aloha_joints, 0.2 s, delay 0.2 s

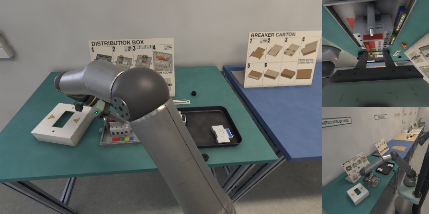R joints -40 35 8 81 -31 99 143, 451 267 89, -1 -68 -74, 100 0 -1, 45. Torso joints 382. Base. Camera 15 144 547, 72 -5 -69, -8 -100 0
[-0.702, 0.603, 0.137, 1.416, -0.547, 1.720, 2.489, 0.41, 0.382, 0.000, 0.000, 0.000]

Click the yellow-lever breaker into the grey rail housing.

[-0.690, 0.602, 0.154, 1.425, -0.552, 1.712, 2.495, 0.54, 0.382, 0.000, 0.000, 0.000]
